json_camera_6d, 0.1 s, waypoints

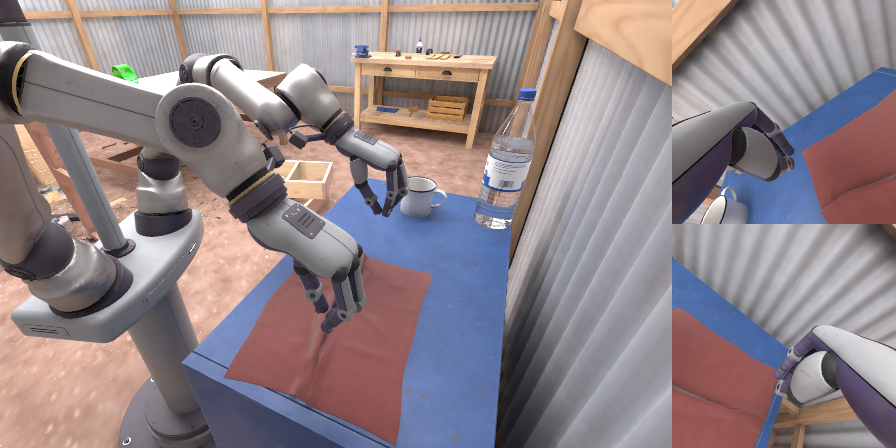R -10 102 424, 4 85 53, 92 18 -35, 2, tips 16 43 137, 23 62 139, 6 61 138, -13 62 135. L 85 -31 629, 19 86 47, -91 -3 42, 2, tips 16 -43 137, 23 -61 139, 5 -61 138, -13 -62 134. Camera 463, -2 -84 -54
{"right": {"position": [-0.010, 0.102, 0.424], "rotation": [0.387, -0.500, 0.775, 0.921, 0.176, -0.346], "gripper": 0.002, "thumb": [0.016, 0.043, 0.137], "index": [0.023, 0.062, 0.139], "middle": [0.006, 0.061, 0.138], "ring": [-0.013, 0.062, 0.135]}, "left": {"position": [0.085, -0.031, 0.629], "rotation": [-0.378, 0.506, -0.775, -0.906, -0.030, 0.422], "gripper": 0.002, "thumb": [0.016, -0.043, 0.137], "index": [0.023, -0.061, 0.139], "middle": [0.005, -0.061, 0.138], "ring": [-0.013, -0.062, 0.134]}}

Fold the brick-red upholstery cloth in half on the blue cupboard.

{"right": {"position": [-0.029, 0.127, 0.440], "rotation": [0.387, -0.501, 0.774, 0.921, 0.176, -0.347], "gripper": 0.034, "thumb": [0.016, 0.026, 0.137], "index": [0.025, 0.080, 0.140], "middle": [0.005, 0.076, 0.138], "ring": [-0.014, 0.075, 0.134]}, "left": {"position": [0.066, -0.006, 0.646], "rotation": [-0.377, 0.501, -0.778, -0.919, -0.101, 0.381], "gripper": 0.032, "thumb": [0.016, -0.026, 0.137], "index": [0.024, -0.077, 0.139], "middle": [0.005, -0.075, 0.137], "ring": [-0.014, -0.074, 0.133]}}
